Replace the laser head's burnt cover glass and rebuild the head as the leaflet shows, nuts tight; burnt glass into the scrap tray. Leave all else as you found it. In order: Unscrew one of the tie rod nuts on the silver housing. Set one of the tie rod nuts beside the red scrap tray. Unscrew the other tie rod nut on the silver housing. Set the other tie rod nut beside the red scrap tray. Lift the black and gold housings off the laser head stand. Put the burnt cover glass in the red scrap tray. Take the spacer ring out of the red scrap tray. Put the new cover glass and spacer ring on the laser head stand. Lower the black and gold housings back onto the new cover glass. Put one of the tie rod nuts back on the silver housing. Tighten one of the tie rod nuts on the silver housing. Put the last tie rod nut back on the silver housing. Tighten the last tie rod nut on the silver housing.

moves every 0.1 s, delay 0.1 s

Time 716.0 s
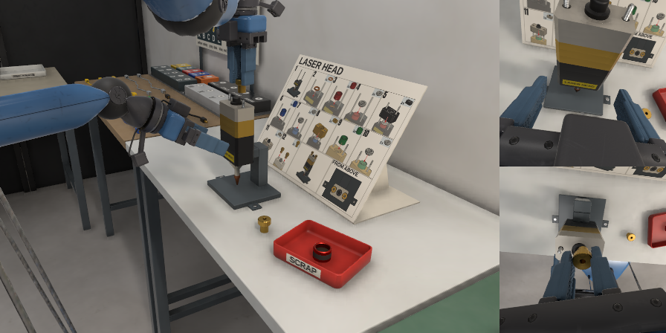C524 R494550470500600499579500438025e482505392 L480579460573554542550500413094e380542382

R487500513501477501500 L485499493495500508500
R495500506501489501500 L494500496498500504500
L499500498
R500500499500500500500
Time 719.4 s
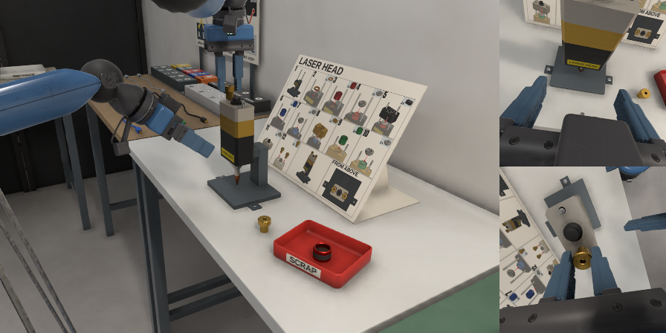C524 R489555476501600500401501483025e479498396 L475579458566564538550500413094e378541380

R500502500500559500500
R500502500500559500500
R500502500500559500500
R500502500500559500500
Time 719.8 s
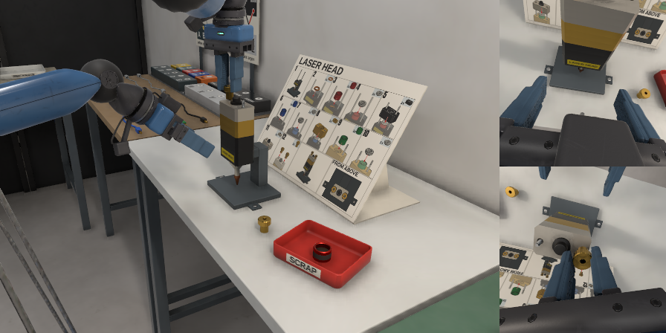C524 R490555476501600500426501567025e479498396 L475579458566564538550500413094e378541380

R500502500500559500500
R500502499500559500500
R500502499500559500500
R500502499500559500500
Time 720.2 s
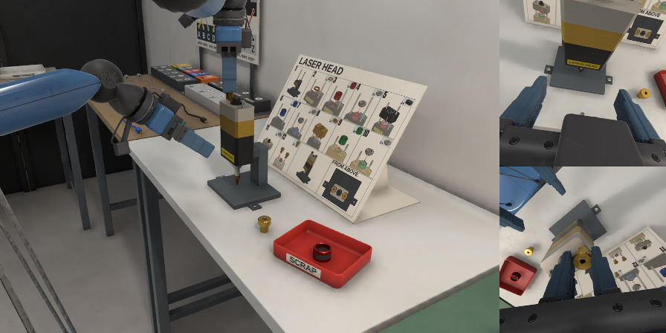C524 R490555475500600500506500600025e479498396 L475579458566564538550500413094e378541380

R500502499500559500500
R500502499500559500500
R500502500500559500500
R499502500500555500500
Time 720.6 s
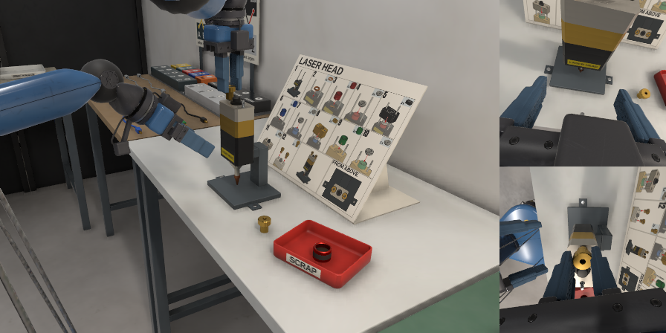C524 R490555475500600500582500557025e479498396 L475579458566564538550500413094e378541380

R499502500500534500500
hold
R500502499500502500500
hold
